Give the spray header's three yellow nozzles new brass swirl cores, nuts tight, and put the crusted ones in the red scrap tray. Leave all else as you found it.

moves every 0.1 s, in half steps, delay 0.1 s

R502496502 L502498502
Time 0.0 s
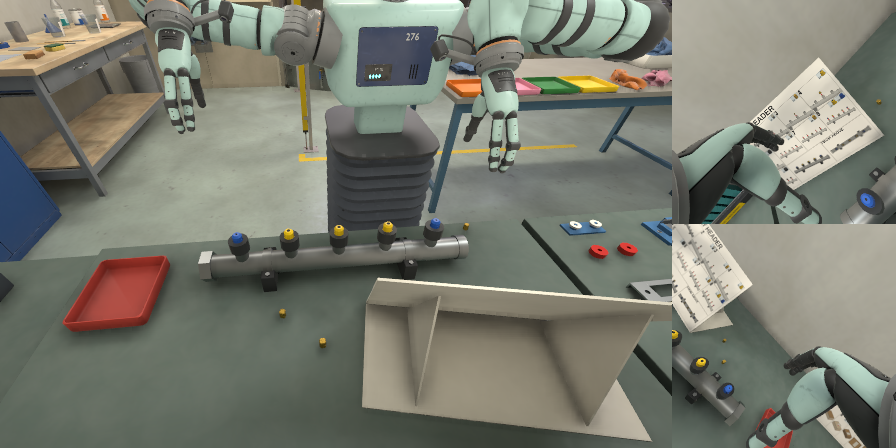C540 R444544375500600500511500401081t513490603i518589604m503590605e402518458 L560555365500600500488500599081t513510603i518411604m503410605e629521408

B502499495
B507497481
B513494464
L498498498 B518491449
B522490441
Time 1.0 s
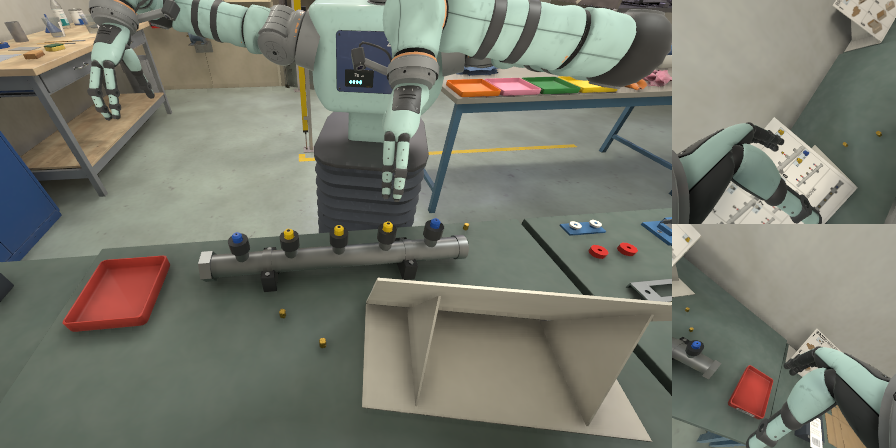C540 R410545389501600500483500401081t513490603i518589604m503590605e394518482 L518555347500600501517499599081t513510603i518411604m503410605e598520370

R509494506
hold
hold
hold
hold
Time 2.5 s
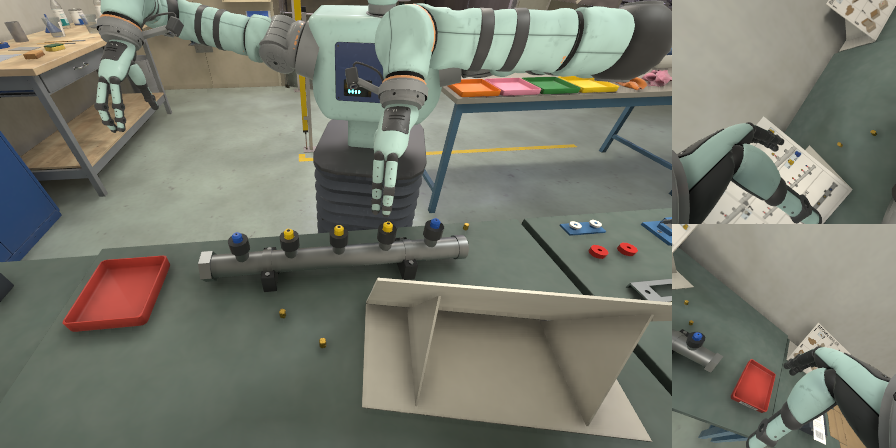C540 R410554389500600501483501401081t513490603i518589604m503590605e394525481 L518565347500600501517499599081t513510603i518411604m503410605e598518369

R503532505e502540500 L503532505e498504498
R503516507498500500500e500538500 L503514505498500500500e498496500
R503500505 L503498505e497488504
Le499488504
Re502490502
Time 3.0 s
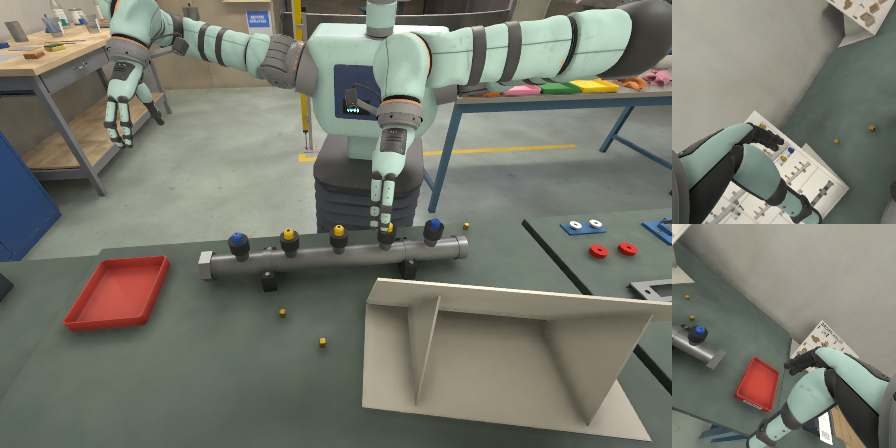C540 R410558389500600500483500401081t513490603i518589604m503590605e394532482 L518569348500600500517500599081t513510603i518411604m503410605e597517370

L504500503
hold
hold
R502498502 L504500503502502502500
L509502506507504505500e515522496
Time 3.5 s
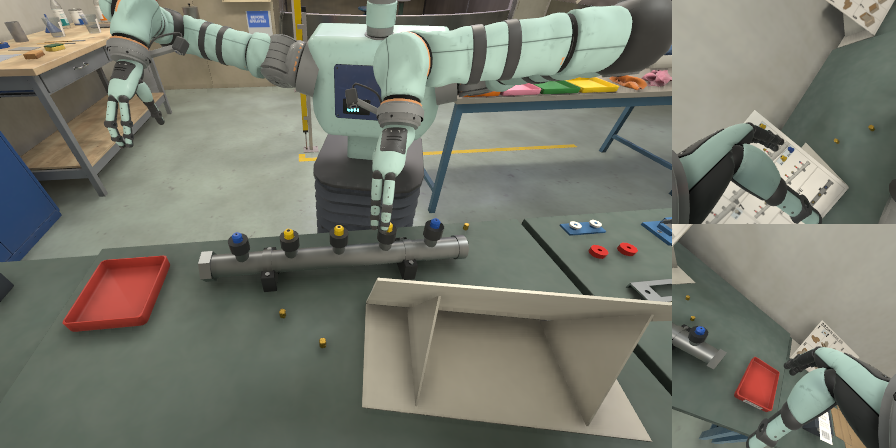C540 R410559390500600501483501401081t513490603i518589604m503590605e394531482 L519569348500600501517499598081t513510603i518411604m503410605e598517370

L515506509513506508500e531536497
L523510510516508513500e541546499
L533512510517508517500e560558504
L543510507519510519500e571568512
L554508505517510521500e581570524
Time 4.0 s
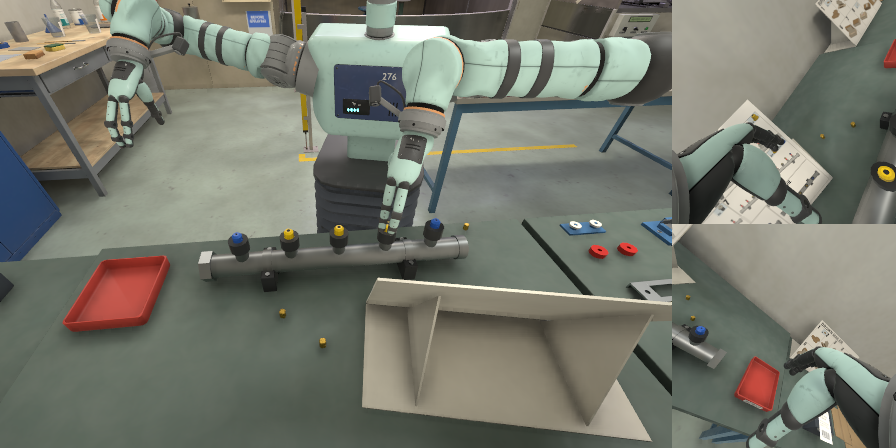C540 R410559390500600501483501401081t513490603i518589604m503590605e394531482 L525572350488598516526487596081t513510603i518411604m503410605e612530371

L566506503512510522500e587572537
L578504505509510522500e593568552
L588502505503508521500e592560566
L596502506497506516500e588546578
L602502511490508509500e584528589
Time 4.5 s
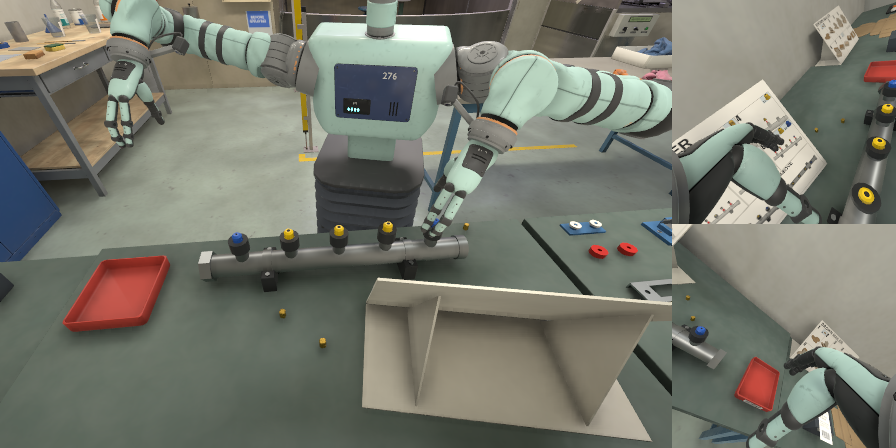C540 R410559390500600501483501401081t513490603i518589604m503590605e394531482 L546573351471593522536489593081t513510603i518411604m503410605e637546387

L599498517486510500500e570508589
L589496523483510493500e558494587
L579496527482512489500e547480583
L566494531483516483500e538462575
L549494533485518479500e524458561
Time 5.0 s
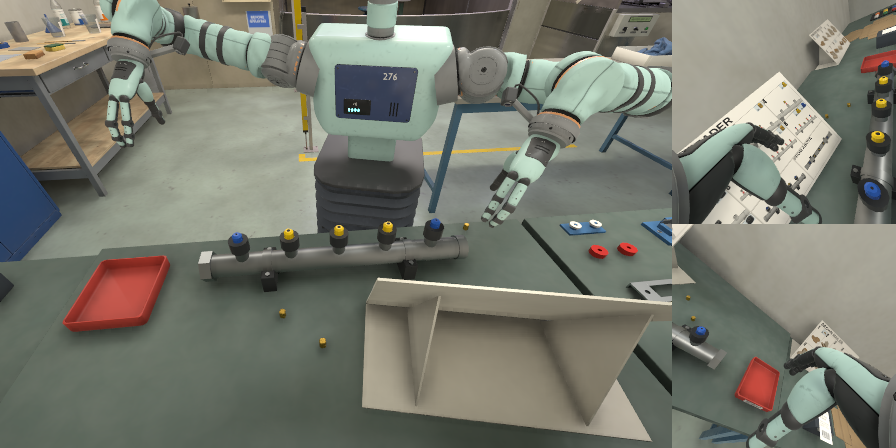C540 R411558390500600501483501401081t513490603i518589604m503590605e394531482 L569573357479597510546501589081t513510603i518411604m503410605e653543411

L535494532485520479500e510456546
L523498530489520480500e506458536
L514498527491518482500e500460524
L509498522492516485500e497462518
L503498517496514489500e498472512
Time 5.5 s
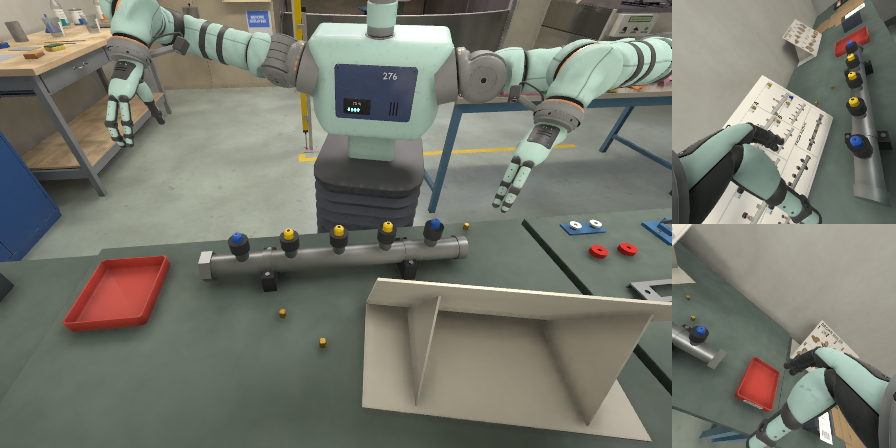C540 R411558390500600501483501401081t513490603i518589604m503590605e394531482 L576573363497600500561501579081t513510603i518411604m503410605e655532420

L502498511499508494500e499484506
hold
hold
L502498502500500500500
hold
L501496504
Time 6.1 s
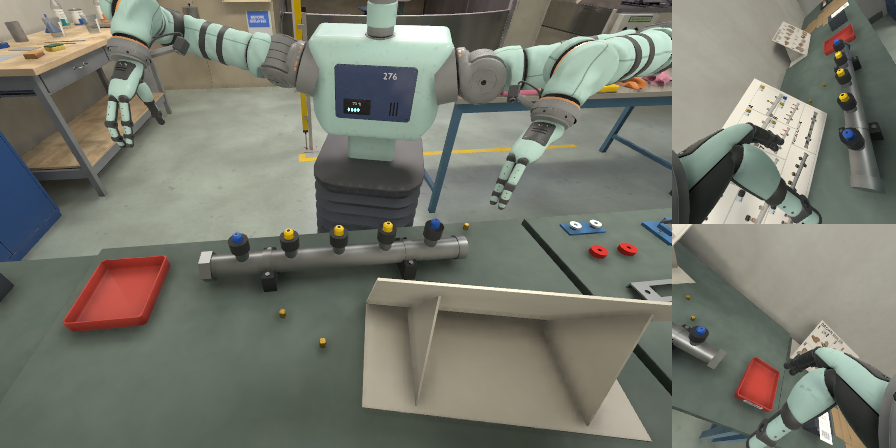C540 R411558390500600501483501401081t513490603i518589604m503590605e394531482 L576573365500600500564500577081t513510603i518411604m503410605e654530421

hold
L503496505
hold
hold
hold
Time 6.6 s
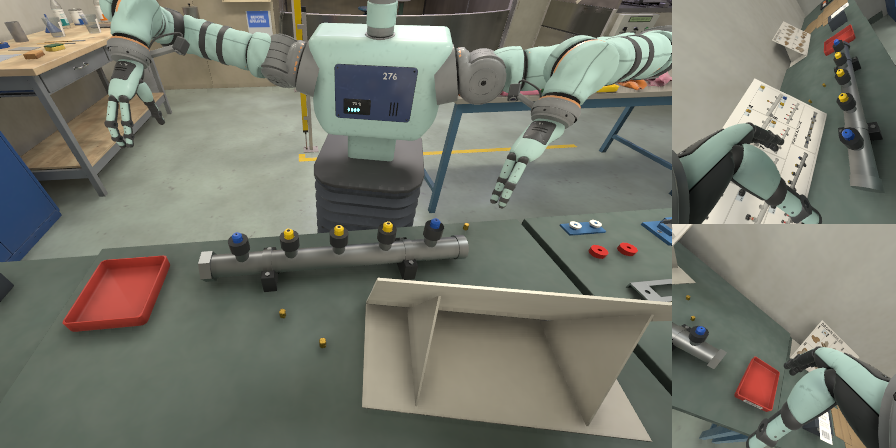C540 R411558390500600501483501401081t513490603i518589604m503590605e394531482 L576573365500600500564500577081t513510603i518411604m503410605e655531421

hold
R502498502498502498500
R502498500499508494500
R504498501498514489500
R504500499496518485500e498508498
R507500497495524479500
R507502495496530473500e496514497
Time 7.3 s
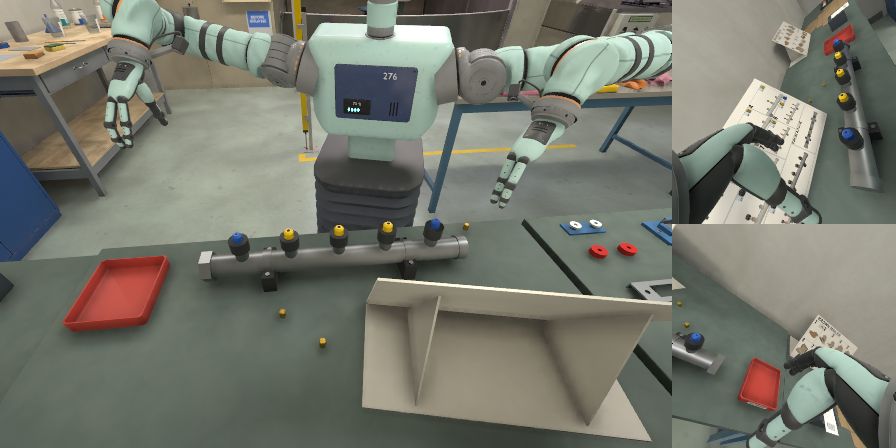C540 R412559389510599498471501404081t513490603i518589604m503590605e394532482 L576573365500600500564500577081t513510603i518411604m503410605e655531421

R507502495495534469500
R509502493496540465500
R510502489495546459500e496518497
R510502488495550455500e495524493
R511502486496552451500e495524491
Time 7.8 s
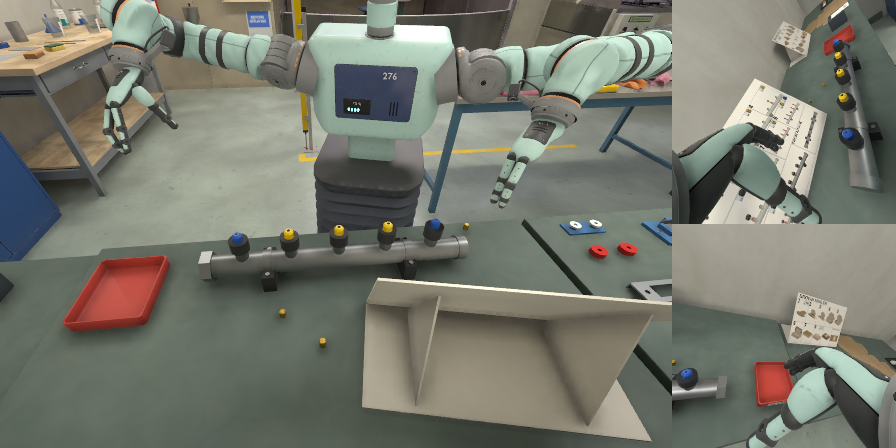C540 R415560386540590484440513421081t513490603i518589604m503590605e393537481 L576573365500600500564500577081t513510603i518411604m503410605e655531421

R511502482497556445500e495524493
R512504480498560441500e495526491
R512504478500564439500e494530487
R514504476503566436500e493532479
R514506476503566432500e493534479
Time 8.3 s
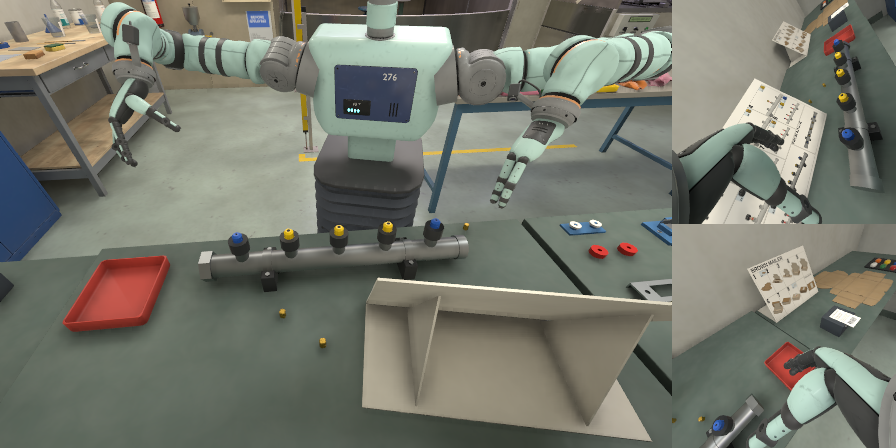C540 R418561379564561452423551462081t513490603i518589604m503590605e392545477 L576573365500600500564500577081t513510603i518411604m503410605e655531421

R515508474506568430500e497532479
R516512474510570427500e496530475
R518512475514570427500e497526469
R522514475519568426500
R528516476522568427500
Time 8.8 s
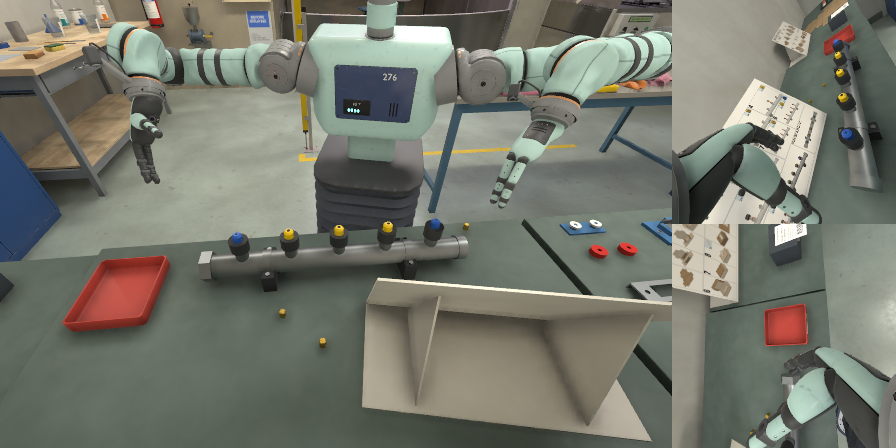C540 R422563370549527417466593510081t513490603i518589604m503590605e391553470 L576572365500600500564500577081t513510603i518411604m503410605e655531421

R534520479524568427500
R539520482528566428500e501522456
R545520485532564430500e502514454
R549520488536562433500e504512450
R554518493537560437500e504510452
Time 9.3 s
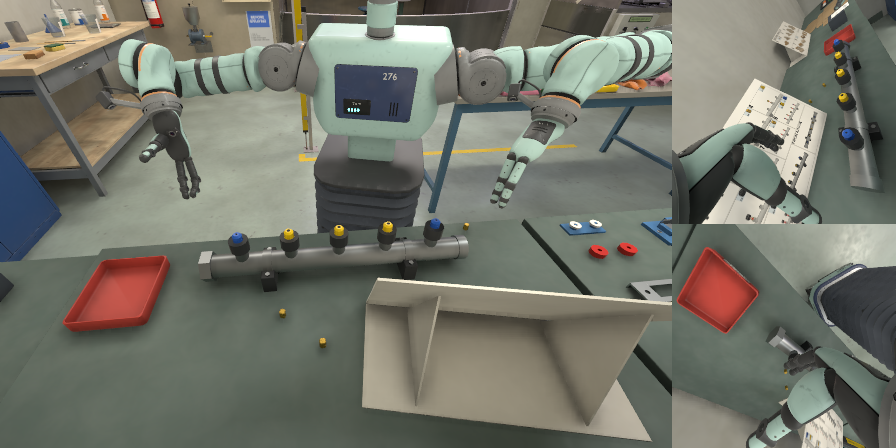C540 R432570363508531405544584532081t513490603i518589604m503590605e391558457 L576573365500600500564500577081t513510603i518411604m503410605e655531421

R557516497541558440500e506506450
R561516500542556444500e509504447
R562512502541554448500e511500447
R562508504542552452500e511498449
R561506508542550456500e510496455
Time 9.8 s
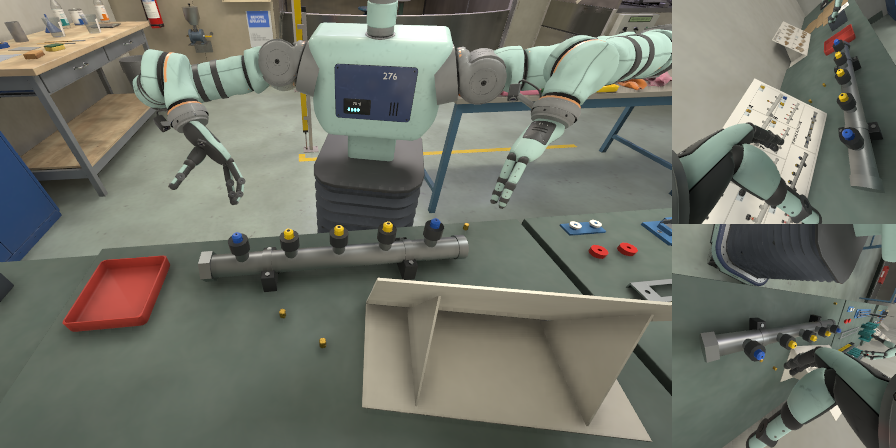C540 R447576363486567427592536516081t513490603i518589604m503590605e393558443 L576573365500600500564500577081t513510603i518411604m503410605e655531421

R561504510541546460500e511492457
R559502512540544464500e511492459
R555500513538542470500e513490462
R551498513535540473500e512490464
R545496512532536477500e512488467
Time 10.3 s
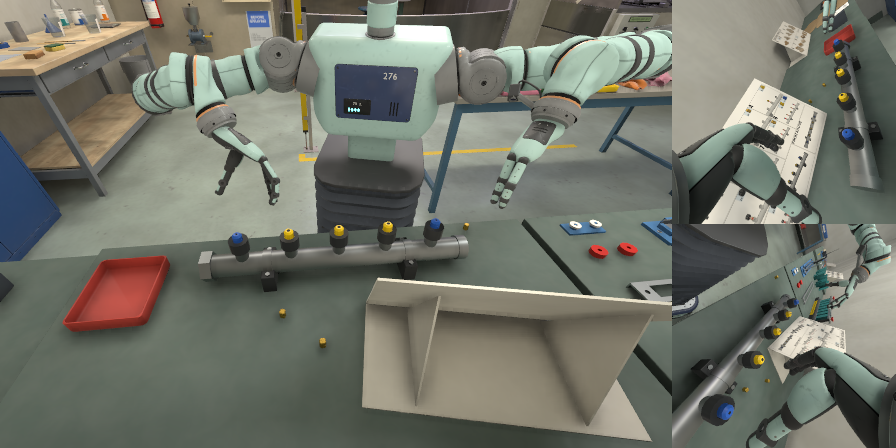C540 R463578366488592464598505481081t513490603i518589604m503590605e396555432 L576573365500600500564500577081t513510603i518411604m503410605e655531421

R540496513530532481500e511490471
R536496512527530484500e511488473
R531496511524526488500e510490477
R525496508520522489500e509492481
R521494508516518490500e507492485
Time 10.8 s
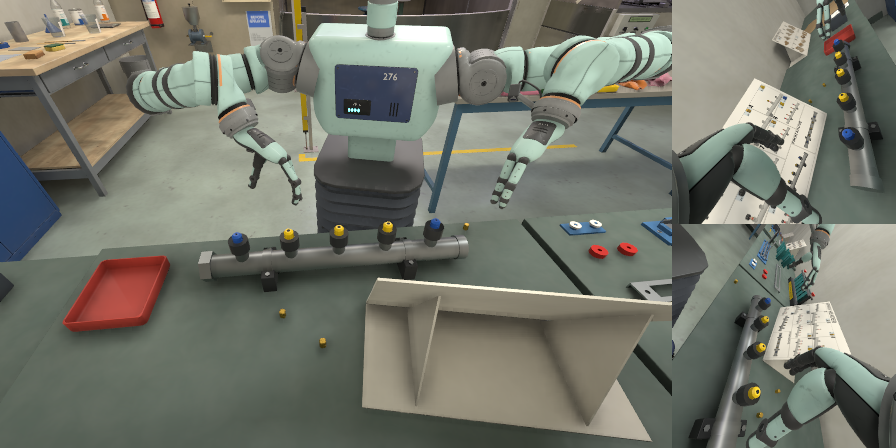C540 R474578370496600492589500454081t513490603i518589604m503590605e399552426 L576573365500600500564500577081t513510603i518411604m503410605e655531421

R517496507511514494500e504494488 L499498504
R512496504507510495500e503496492
R506496503
R501498504502502498500
hold
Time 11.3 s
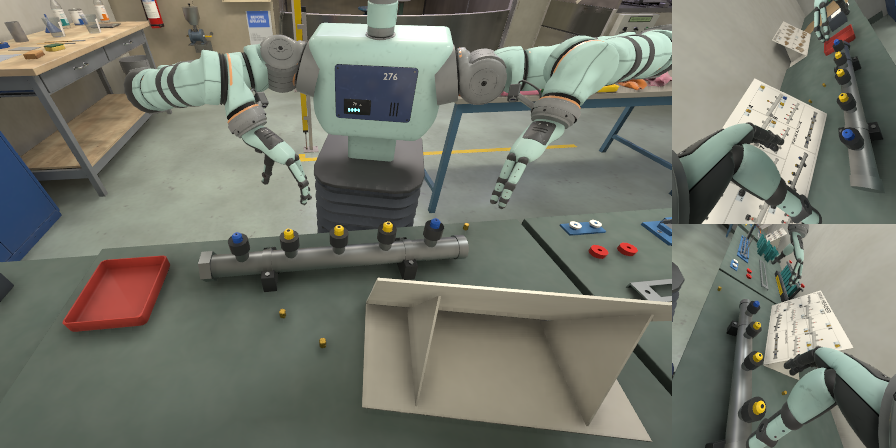C540 R477578371500600500583500445081t513490603i518589604m503590605e400551424 L576573365500600500564500577081t513510603i518411604m503410605e655531421

hold
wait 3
R499494504
hold
hold
hold
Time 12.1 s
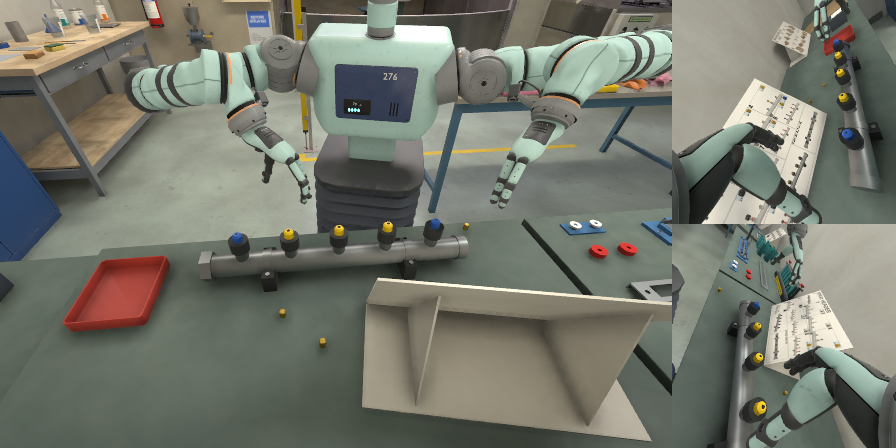C540 R477577371500600500583500445081t513490603i518589604m503590605e400551424 L576573365500600500564500577081t513510603i519411604m505411605e655531421

hold
Li501500500
Lm501500500
Li502500500m502500500
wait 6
Ri501500500
Rm501500500
Ri502500500m502500500
hold
hold
hold
hold
hold
R500516486t500505501i500492501m500494500
R501538470500498500500t500511501i500486501m500489500
R502566466t500511501i500486501m500488500
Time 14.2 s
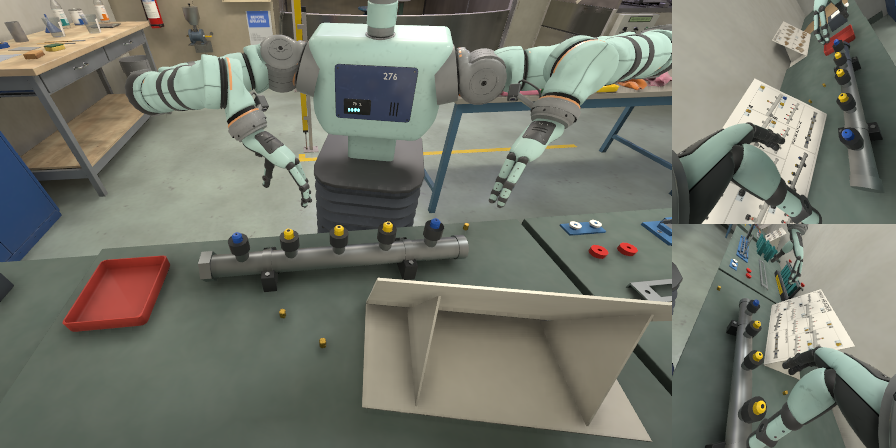C540 R477582368500600501584500445076t513494604i520581606m505585605e401553422 L576573365500600500564500577081t513510603i520411604m505411605e655531421

R503588472t500513500i500489500m500488500
R500584486498498502500t500510500i500496500m500490500
R500568500t500505500i500496500m500495500
R499548504i500499500m500499500
R499528504t500512499i500493499m500495499
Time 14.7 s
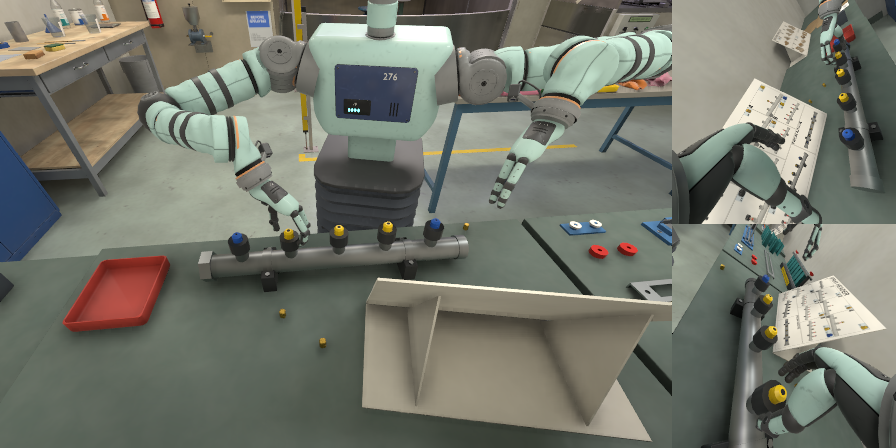C540 R478602364500600500584500446052t513507605i520571606m505572605e403564423 L576573365500600500564500577081t513510603i520411604m505411605e655531421

R500512502t500502500i500499500m500498500
Rt500512499i500494500m500493499
R500498502t500496500i500502500m500501500
Ri500502500
hold
hold
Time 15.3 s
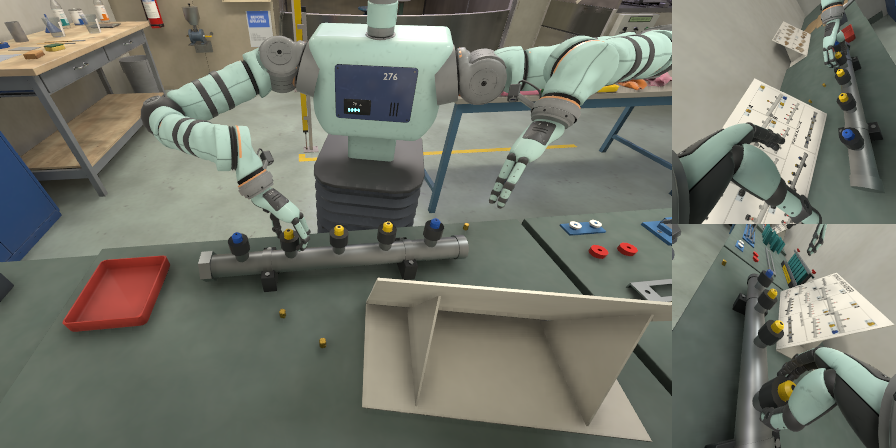C540 R478604364500600500584500446046t513511604i520569605m505569605e403565423 L576573365500600500564500577081t513510603i520411604m505411605e655531421

hold
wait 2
R500498502500498500500t500506500i500495500m500495500
R500498502500496500500t500512500i500489500m500489500
Rt500512500i500488500m500488500
R500496502500490500500t500504500i500498500m500499500
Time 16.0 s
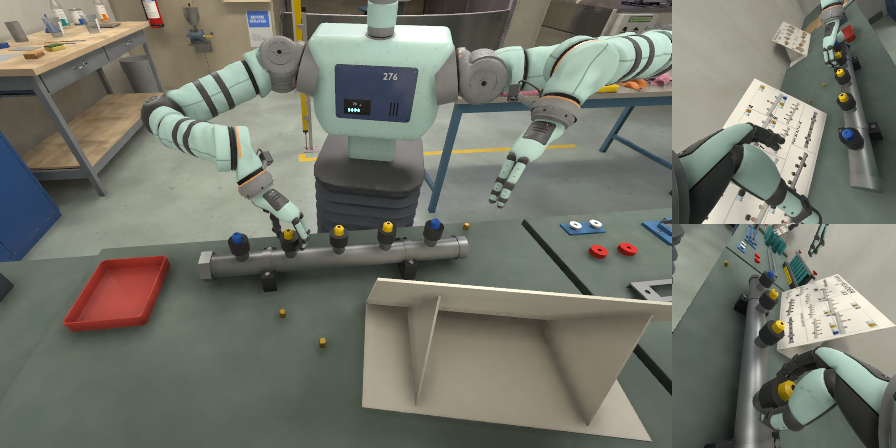C540 R478604364500600500585500448033t513516605i520562606m505562605e403565423 L576573365500600500564500577081t513510603i520411604m505411605e655531421

R500498502500454500500t501518495i499493498m500494497
R498498502500416500500t503535486i498485495m499485494
R500496500500398500500t504543477i498478492m499479491
R502496498500392500500t504541479
R502496498500388500500t504542477i498476491m500477490
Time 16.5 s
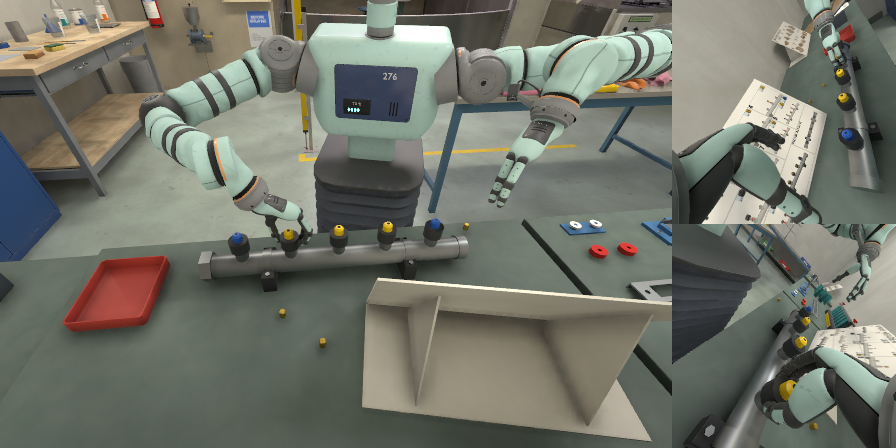C540 R477604364500600500598500519028t515520604i520561605m504562604e409561412 L576573365500600500564500577081t513510603i520411604m505411605e654531421

R504496501500388500500t503542477i497476492m500477491
R504496501500390500500
R504496501500390502500t502541479i496478493m500479492
R506496501500388502500t500538481i497481494m501480492
R506496503500388502500t499536483i497482494m501482493
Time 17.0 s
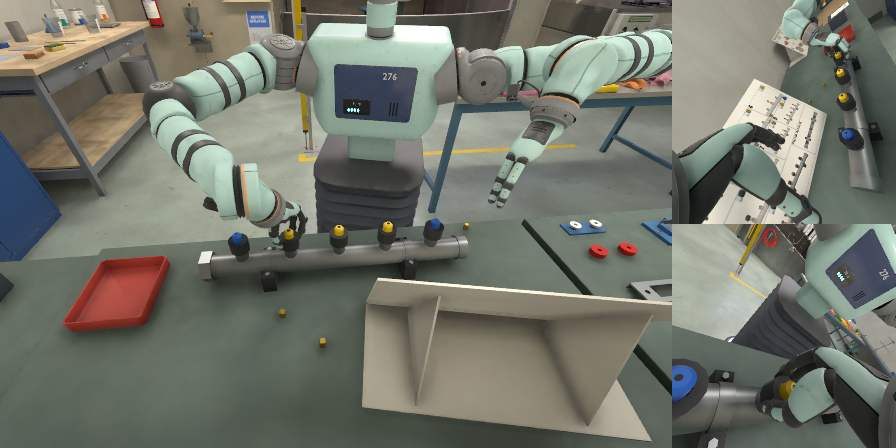C540 R477604364501600500533500594028t516520604i522559605m505561605e427547395 L576573365500600500564500577081t513510603i520411604m505411605e654531421

R504496503500388502500t498533486i497484495m500483494
R503496505500390502500t498530488i496486496m500485495
R503496505500390502500t497528489i497487496m500486495
R503496505500388502500t497527490i497487497
R503496507500388502500
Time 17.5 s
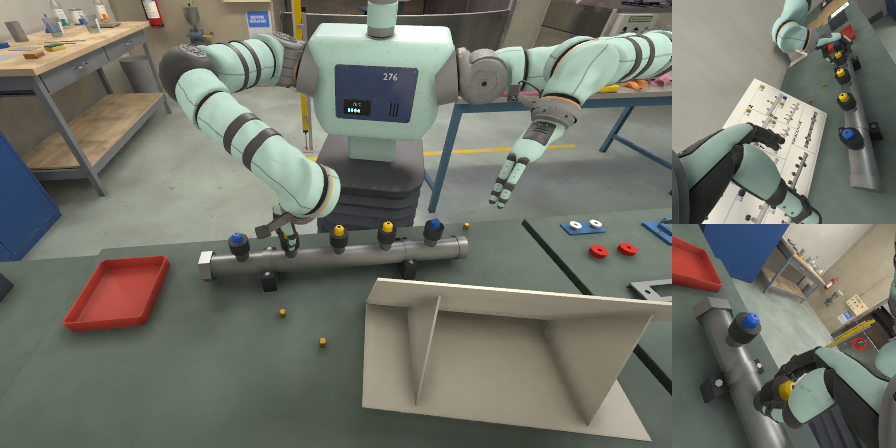C540 R477604363501600500435500576029t515519604i521560605m505561605e443531388 L576573365500600500564500577081t513510603i520411604m505411605e655531421

R503496507500388502500t497529489i497486496
R501496506500388502500
R499496506500390500500t498530489i497484496m500485495e494466511
R499496508500390500500t499533486i497483495m500483494
R499496508500390500500t500534486
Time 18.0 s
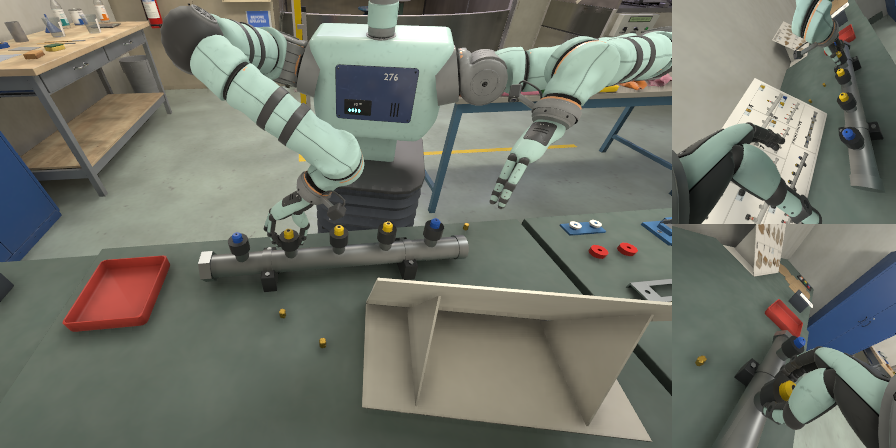C540 R478604363500600500402500482029t514519604i520560605m506561605e444519391 L576573365500600500564500577081t513510603i520411604m505411605e655531421

R497496508500390500500
R497496508500388500500
R497496506500388500500
R495496505500390500500t500533487i498484495
R495496505500390500500
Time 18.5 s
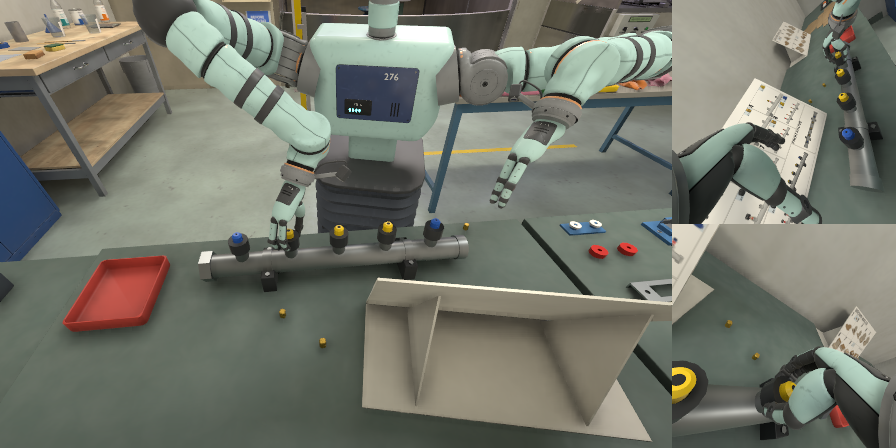C540 R478604363500600500466500406029t513519604i520560605m506561605e430513400 L576573365500600500564500577081t513510603i520411604m505411605e655531421

R495496503500390500500
R495496503500390498500t500532487m499484494e427510559
R493496503500396498500t500531488i497486496e439520551
R494496501498434498500
hold
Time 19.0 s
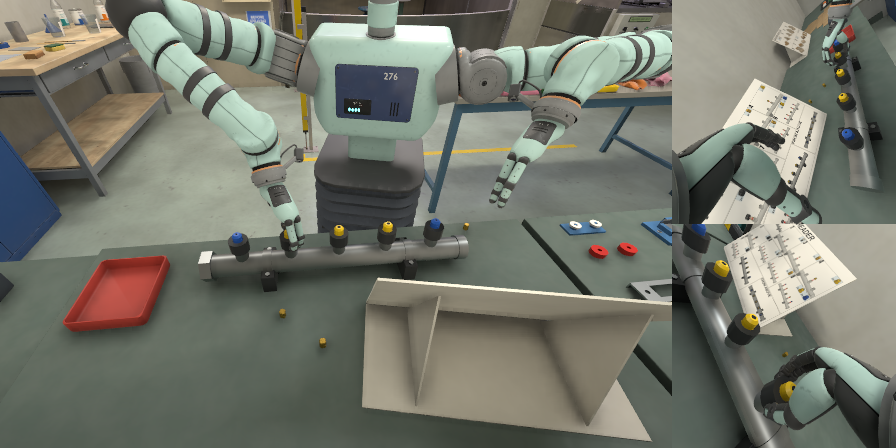C540 R478603364500600500552500415029t512519604i521559605m506562605e414515413 L576573365500600500564500577081t513510603i520411604m505411605e655531421

R496496499
hold
Rt501524492i498489497m499488496
Rt500509498i499496499m500496499
R496496499500502500500t500499500i500501500m500501500
R496496499500504500500t500499500i500501500
R496496501500512500500t499499500i500502500m500502500
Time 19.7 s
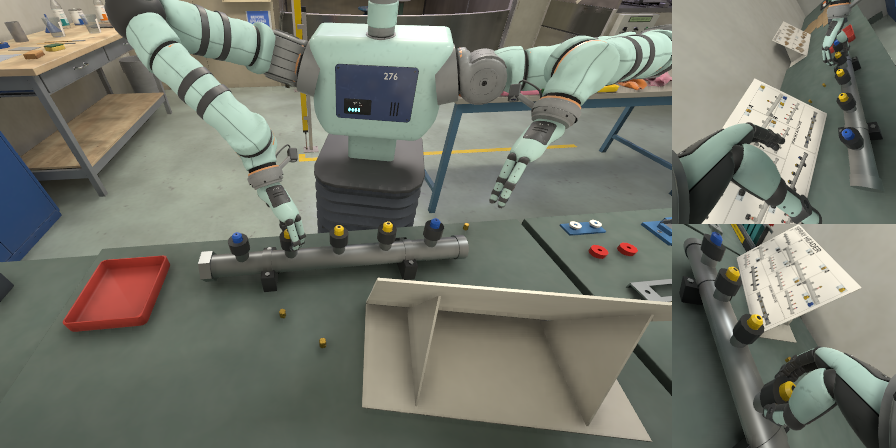C540 R478603364500600500553500415032t513517604i521561605m506563605e414515413 L576573365500600500564500577081t513510603i520411604m505411605e654531421

R498498502500546500500t499499500i500502500m500502500
R500498502500582500500t499494500i500505500m500506500
R500496502498602500500t500491500i499509500m500508500
R502496502498610500500t501493500m500505500e571498437
R502498502500612500500t501497500i499503500m500501500
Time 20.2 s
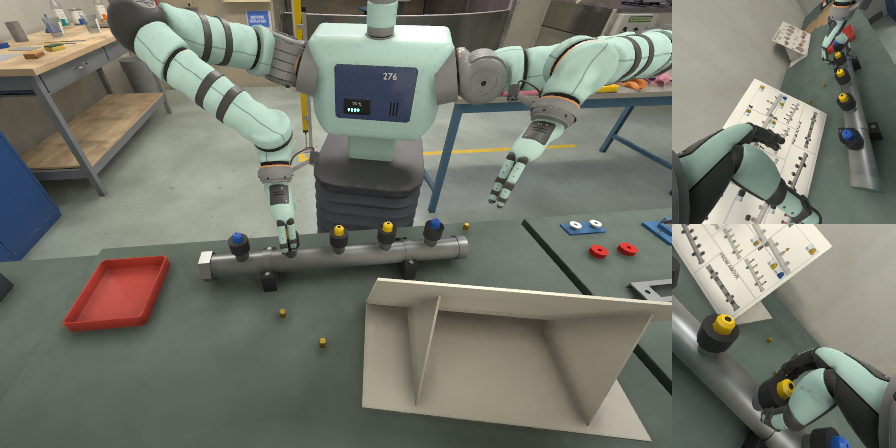C540 R477603364501600501491501400046t512510604i520568605m506570605e421518404 L576573365500600500564500577081t513510603i520411604m505411605e654531421

R502498502500610502500t501500500i500499500
R502498502500610502500t500501500
R500496502500610502500t500501500
R499496504500610502500
R499498504500610502500
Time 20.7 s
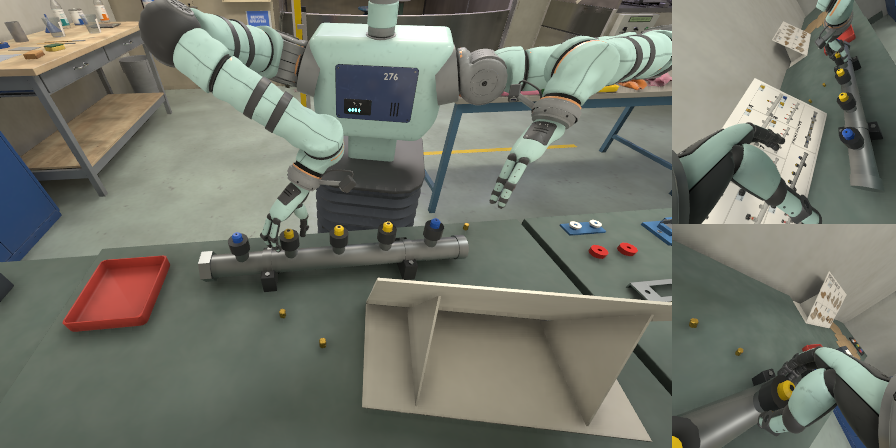C540 R478603363501600500410501457047t513509604i520569605m506570605e440521392 L576573365500600500564500577081t513510603i520411604m505411605e654531421

R500498502500610500500e528542478
R500498502500610500500
R497498504500610500500
R498498502500608500500
R500498502500608500500e480556501
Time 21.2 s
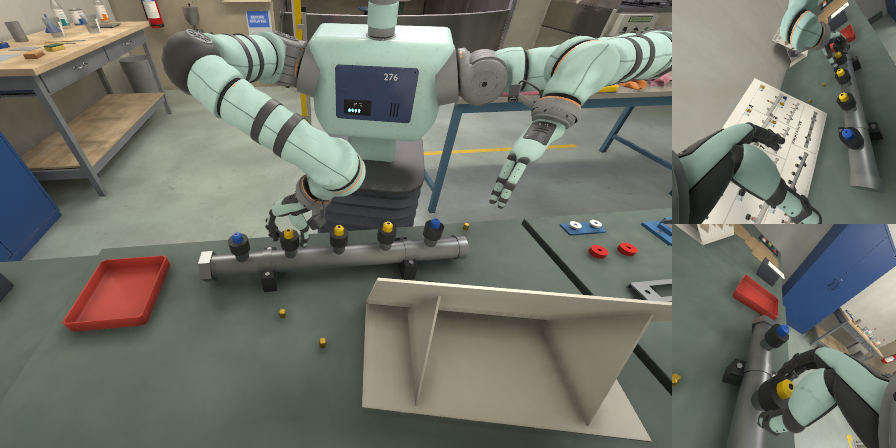C540 R478603364500600500418500558047t513510604i520569605m506569605e442533388 L576573365500600500564500577081t513510603i520411604m505411605e655531421

R499498504500608500500
R497500504500608498500
R496500501498608498500
R498498502498608500500
R497498504500608500500e442584543
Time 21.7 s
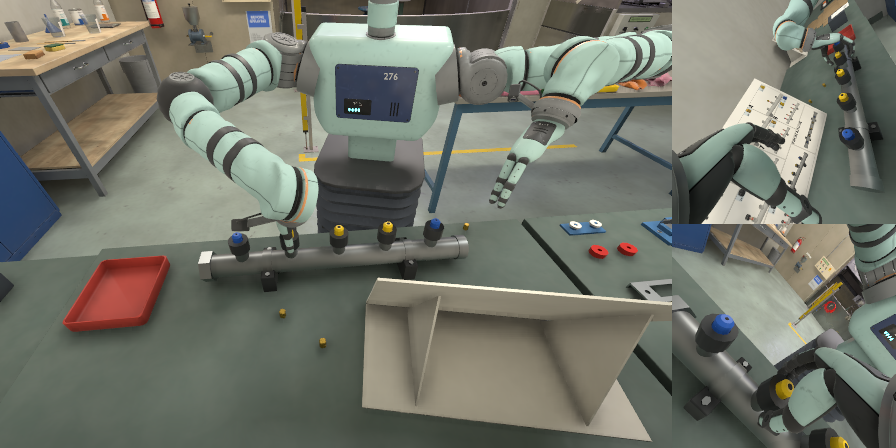C540 R478603364500600500508500600047t513510604i520569605m506569605e429551393 L576573365500600500564500577081t513510603i520411604m505411605e655531421

R497498504500610498500
R498498502498602498500
R498498502498562498500
R500498502498522500500
hold
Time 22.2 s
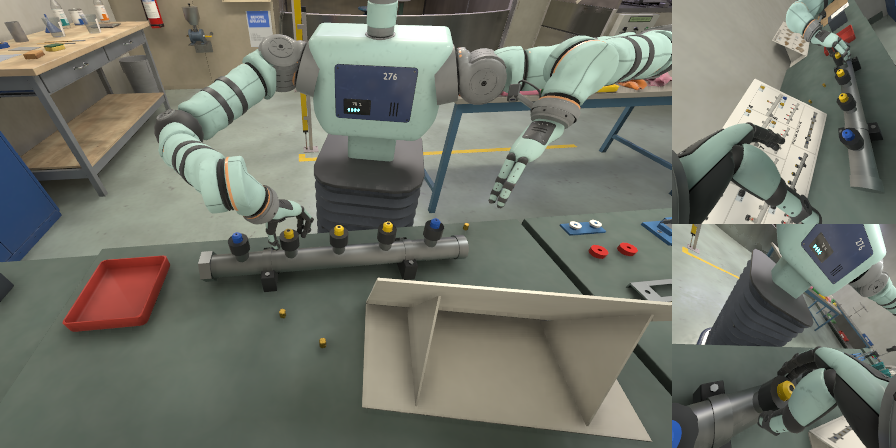C540 R477603364500600501577500564047t513510604i520569605m506569605e419566404 L576573365500600500564500577081t513510603i520411604m505411605e655531421

hold
hold
hold
Rt500506500i500494500m499494500
R499498504500498500500t500511500i500489500m499489500
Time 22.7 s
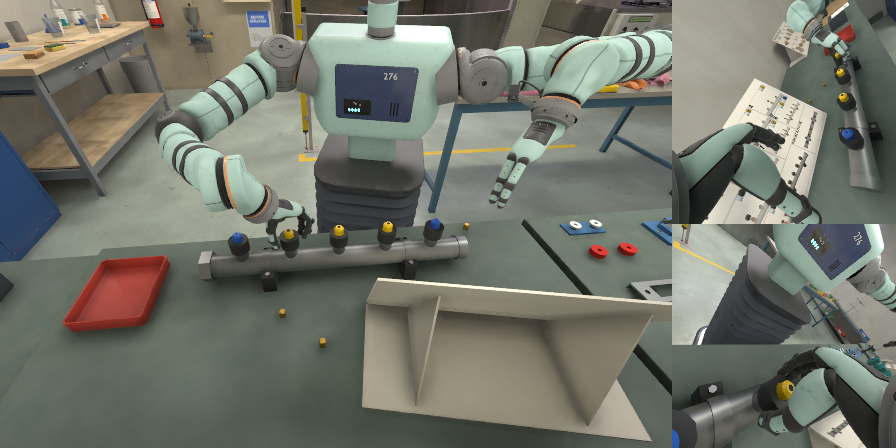C540 R478603364500600500577500563045t513510604i520568605m506569605e419566404 L576573365500600500564500577081t513510603i520411604m505411605e655531421

R500498502500496500500t500512500i500489500m500488500
R500498502500488500500t501511498i499495499m500495499
R500498502500454500500t502526492i498490497m500491496
R500498502500416500500t504541481i497481494m499483492
R500496502500398500500t505543478i498479493m499481491
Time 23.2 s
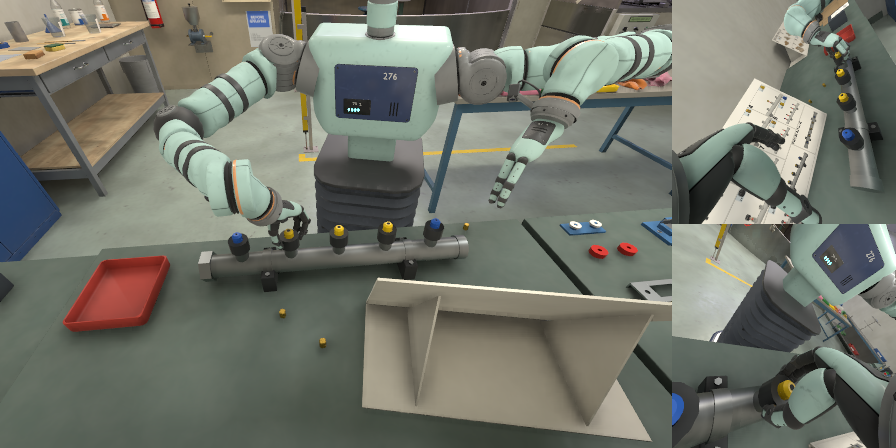C540 R478604363500600500551500586030t513518604i519561605m505560605e424559398 L576573365500600500564500577081t513510603i520411604m505411605e654531421

R501494504500392500500t505544477i498475492m499478491
R501494504500390502500i498474491
R499494506500388502500
R499494506500388500500t504541480i497476492m501481492
R499496504500390500500t502537483i496480493m502483493e543444487
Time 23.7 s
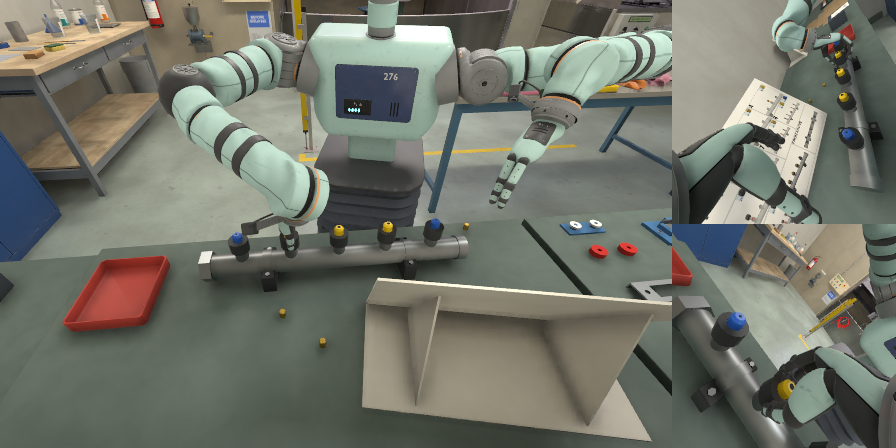C540 R478603363501600500452500588028t515519604i522560605m502559605e439538389 L576573365500600500564500577081t513510603i520411604m505411605e655531421

R499496504500390502500t501533487i496484495m502486495
R499494504500388502500t500529490i496486496m502488496
R499496504500388500500t499526491i497487497m501489496
R497496504500390500500t499524492m501489496e492464511
R497496504500390500500t499523493i497487497m501489496
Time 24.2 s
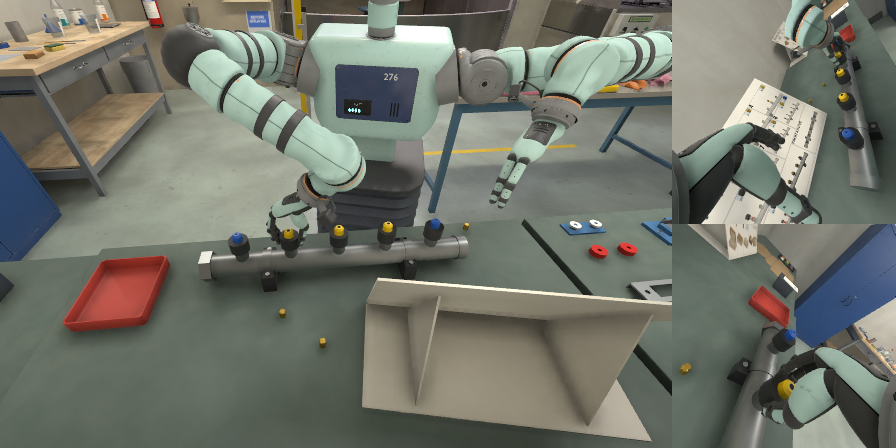C540 R478603364500600500400500503029t514518604i521561605m504560605e442525389 L576573365500600500564500577081t513510603i520411604m505411605e655531421

R497496504500390500500t499523493
R497496504500390500500t500526491i497486496m501488495
R499496504500390500500t500530490i497484496m501487495
R499496504500390500500t502535485i497481494m500484493e426490542
R499496504500390498500t503540481i497478492m500481492
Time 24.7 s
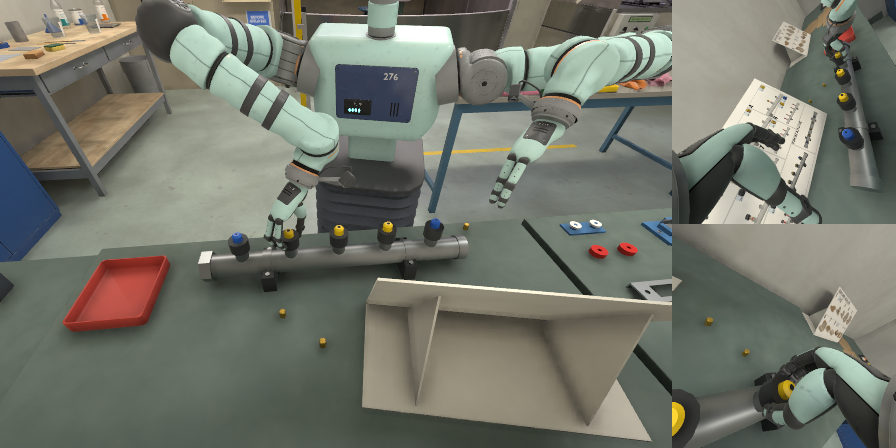C540 R478603364499600500447500415029t512519604i521560605m505561605e430518398 L576573365500600500564500577081t513510603i520411604m505411605e655531421

R497496504500390498500m500480491
R497496504500388498500
R497496504500388498500t504538482i496480493m500481492
R499496504500398498500t504535485i495482494m500482493e471482542
R500494502498436498500t504531488i496484495m500485494
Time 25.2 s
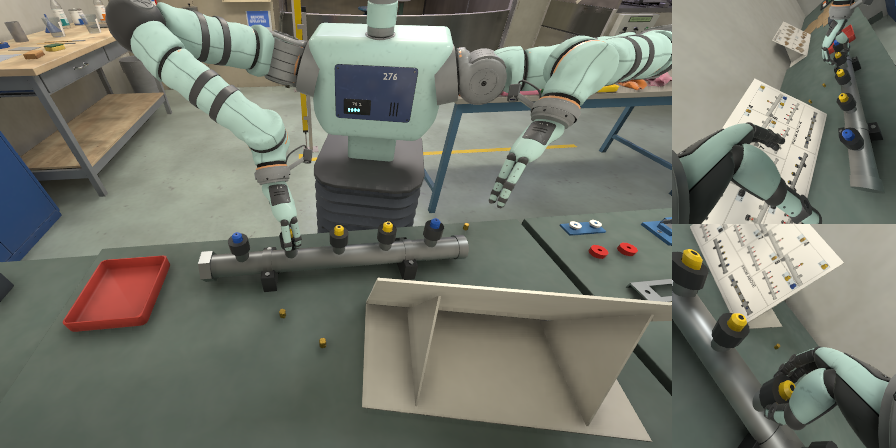C540 R478603364499600501545501411028t511519604i522560605m504561605e413517412 L576573365500600500564500577081t513510603i520411604m505411605e655531421

Rt504528490i496485496m501485495
Rt504528490m501486495
Rt503527491
R500496502t502521494i497489497m500490497
Rt501507499i499496499m500496499
R500496502500502500500t500499500i500501500m500501500
R500496502500504500500
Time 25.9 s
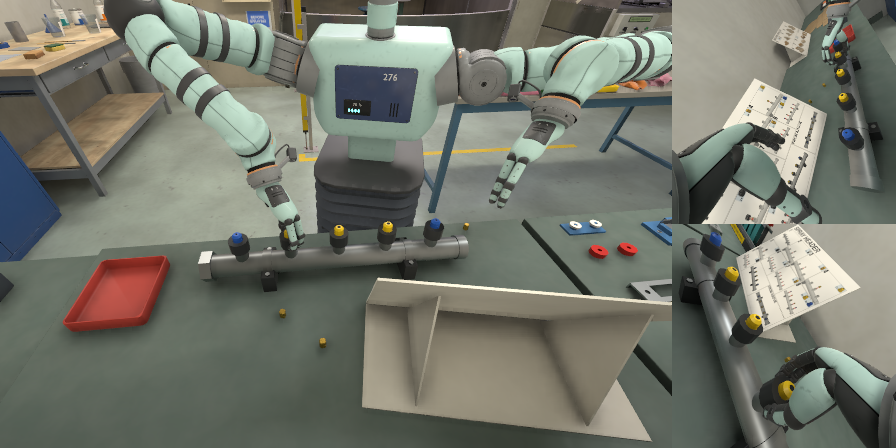C540 R478603364500600500553500415032t512517605i521561605m504561605e413516413 L576573365500600500564500577081t513510603i520411604m505411605e655531421

R500496502500510500500t500499500i500502500m500502500
R499498504500546500500t500499500i500502500m500502500
R499498504500584500500t500495499i500506500m500506500
R500498502500602500500t501492500i499508500m501509500e547510447
R500498500500608500500t501494500i499506500m501509500
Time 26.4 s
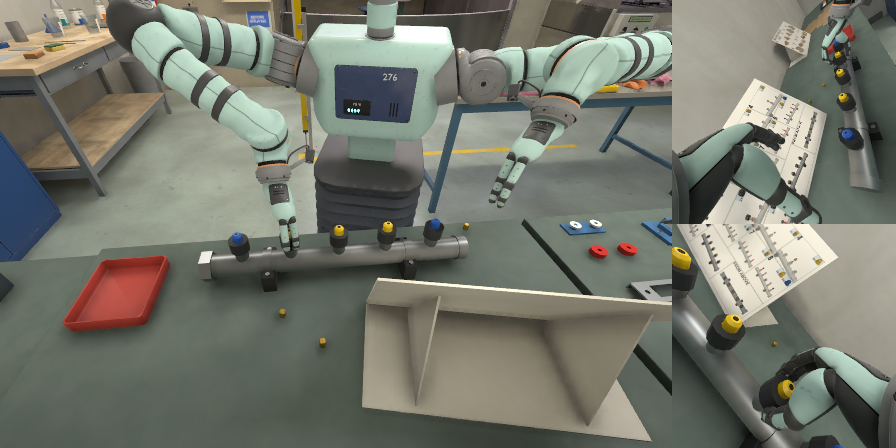C540 R478603364501600501502501400043t512512604i521567605m505568605e417519407 L576573365500600500564500577081t513510603i520411604m505411605e654531421

R502496500498610502500t501497500i499502500m501503500
R500498502500612502500m500498500
R500498502500612502500t500501500i500499500
R499498504500612502500
R499496504500610502500m500499500
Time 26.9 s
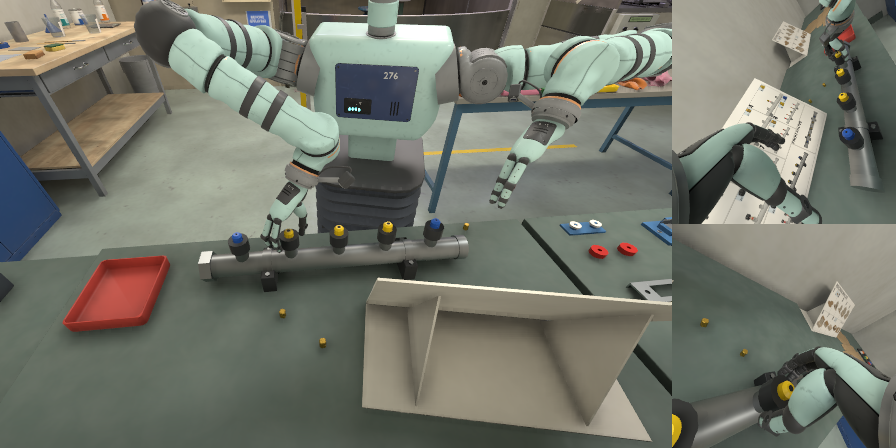C540 R478603363501600500414501448047t512510604i520569605m505569605e436521393 L576573365500600500564500577081t513510603i520411604m505411605e654530421

R499496504500610502500
R499498504500610500500
R500498502500610500500
R498498502502608500500e504548488
R498498502500608500500
